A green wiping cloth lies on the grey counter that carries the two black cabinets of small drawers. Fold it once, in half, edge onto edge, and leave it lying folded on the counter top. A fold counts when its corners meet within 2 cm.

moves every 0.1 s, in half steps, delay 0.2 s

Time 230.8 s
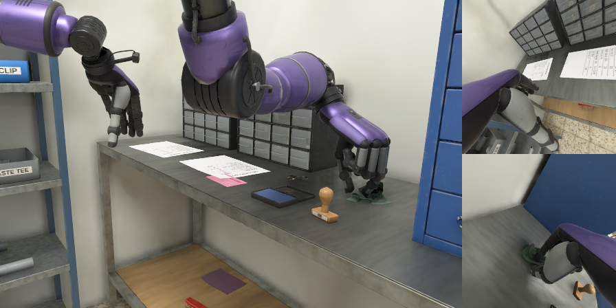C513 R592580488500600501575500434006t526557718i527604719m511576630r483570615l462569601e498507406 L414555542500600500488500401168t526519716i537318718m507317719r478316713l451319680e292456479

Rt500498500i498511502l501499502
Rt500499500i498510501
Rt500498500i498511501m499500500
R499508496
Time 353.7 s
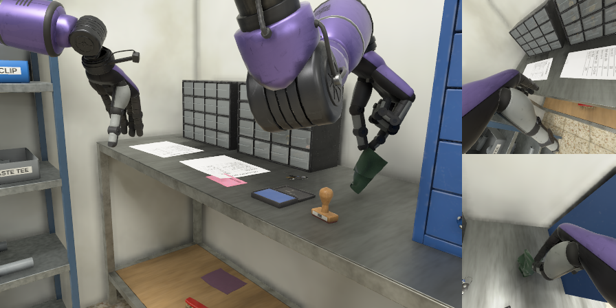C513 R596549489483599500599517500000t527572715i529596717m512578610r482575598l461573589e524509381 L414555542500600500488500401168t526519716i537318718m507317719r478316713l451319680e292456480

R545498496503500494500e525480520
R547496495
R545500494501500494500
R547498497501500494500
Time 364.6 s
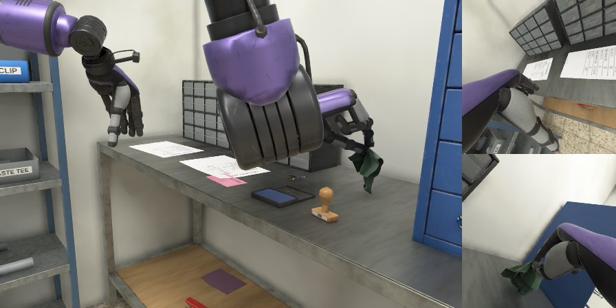C513 R592550488572570500570428500000t527572715i529596717m512578610r482575598l461573589e513517361 L414555542500600500488500401168t526519716i537318718m507317719r478316713l451319680e292456479

R500494498501500524500
R502492498499500532500
R502490498501500536500
R502490498501502536500
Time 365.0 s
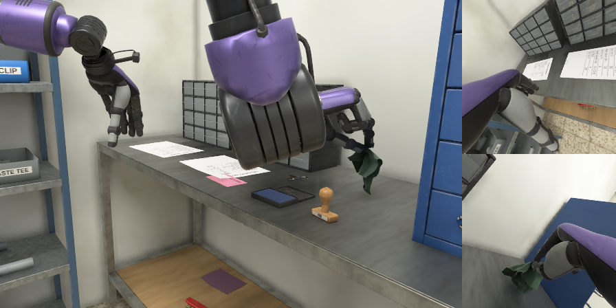C513 R592550488562578501578438500000t527572715i529596717m512578610r482575598l461573589e513517361 L414555542500600500488500401168t526519716i537318718m507317719r478316713l451319680e292456479

R501492496501502535500
R502494498499500534500e505490551
R502496498499500534500
R505494497499502536500
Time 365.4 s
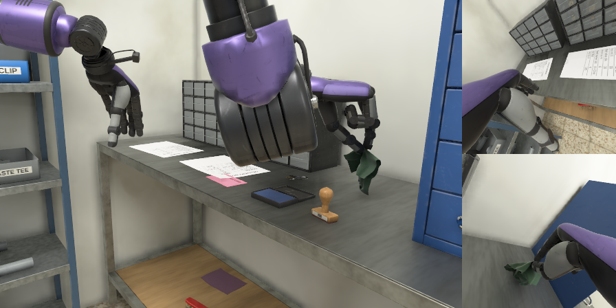C513 R591550488541591500591459500000t527572715i529596717m512578610r482575598l461573589e512517364 L414555542500600500488500401168t526519716i537318718m507317719r478316713l451319680e292456479

R504494499501502536500
R504494499501500536500
R504498499499500534500
R505498497499500534500e523476564
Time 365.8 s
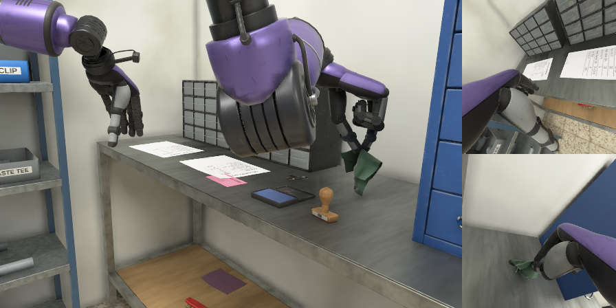C513 R590550488514599500599486500000t527572715i529596717m512578610r482575598l461573589e513515370 L414555542500600500488500401168t526519716i537318718m507317719r478316713l451319680e292456479

R505498497500500530500
R505496497500500526500
R503496496499502520500
R502496498500502514500
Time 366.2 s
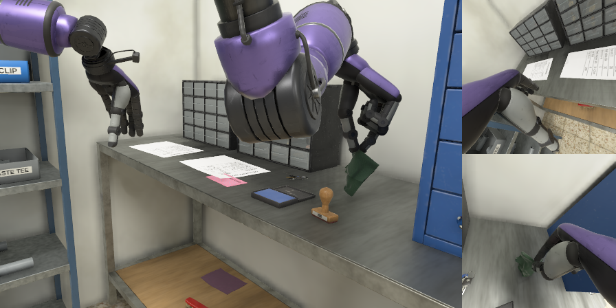C513 R589550488488599500599512501000t527572715i529596717m512578610r482575598l461573589e517512378 L414555542500600500488500401168t526519716i537318718m507317719r478316713l451319680e292456479

R500498498499500506500
R498500498500500502500
R501498496
hold
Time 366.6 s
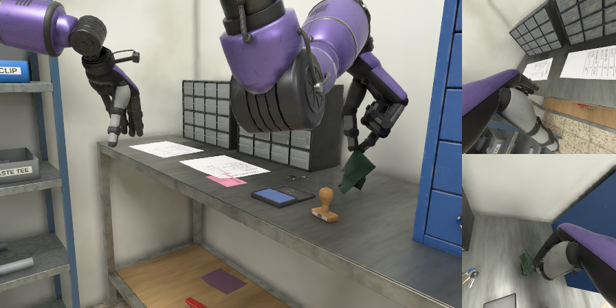C513 R588550488475597500597525501000t527572715i529596717m512578610r482575598l461573589e519510383 L415555542500600500488500401168t526519716i537318718m507317719r478316713l451319680e292456479

R500498498500500498500
hold
hold
hold
